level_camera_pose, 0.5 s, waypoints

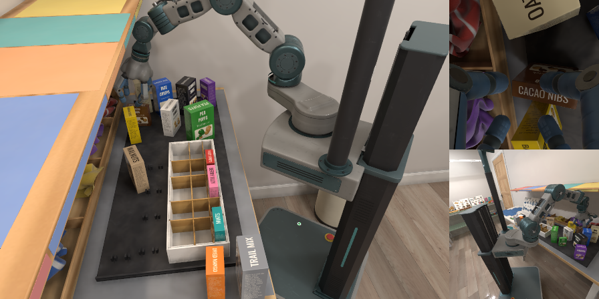R -347 574 1049, -33 94 0, 66 23 -71, 53, tips 0 -36 157, 36 0 158, 0 36 157, -36 0 157. Base. Camera 704, -1 62 79, 100 1 0
R413643512467594500566523429053t500500500i500500500m500500500r500500500 B500500500

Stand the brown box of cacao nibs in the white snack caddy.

R412654512466594500565524428053t500499500i501500500
